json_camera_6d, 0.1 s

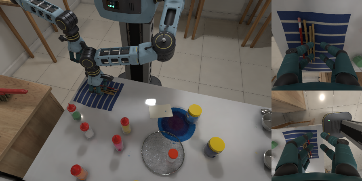R -280 -162 890, 4 59 81, 37 -76 54, 18, tips 19 -17 131, 19 18 131, -19 17 131, -19 -17 131. L -183 -4 879, 4 59 80, -30 77 -56, 15, tips 19 16 131, 19 -15 131, -19 -15 131, -19 15 130. Base. Camera 735, -4 -59 -80
{"right": {"position": [-0.280, -0.162, 0.890], "rotation": [-0.927, -0.279, 0.250, 0.373, -0.757, 0.537], "gripper": 0.018, "thumb": [0.019, -0.017, 0.131], "index": [0.019, 0.018, 0.131], "middle": [-0.019, 0.017, 0.131], "ring": [-0.019, -0.017, 0.131]}, "left": {"position": [-0.183, -0.004, 0.879], "rotation": [0.955, 0.216, -0.205, -0.296, 0.775, -0.559], "gripper": 0.015, "thumb": [0.019, 0.016, 0.131], "index": [0.019, -0.015, 0.131], "middle": [-0.019, -0.015, 0.131], "ring": [-0.019, 0.015, 0.130]}, "base": [0.000, 0.000, 0.000]}

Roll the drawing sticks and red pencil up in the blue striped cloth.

{"right": {"position": [-0.260, -0.138, 0.902], "rotation": [-0.933, -0.266, 0.241, 0.357, -0.757, 0.547], "gripper": 0.018, "thumb": [0.019, -0.017, 0.131], "index": [0.019, 0.018, 0.131], "middle": [-0.019, 0.017, 0.131], "ring": [-0.019, -0.017, 0.131]}, "left": {"position": [-0.164, -0.020, 0.885], "rotation": [0.957, 0.209, -0.202, -0.288, 0.777, -0.559], "gripper": 0.019, "thumb": [0.019, 0.018, 0.131], "index": [0.019, -0.017, 0.131], "middle": [-0.019, -0.017, 0.131], "ring": [-0.019, 0.018, 0.130]}, "base": [0.000, 0.000, 0.000]}
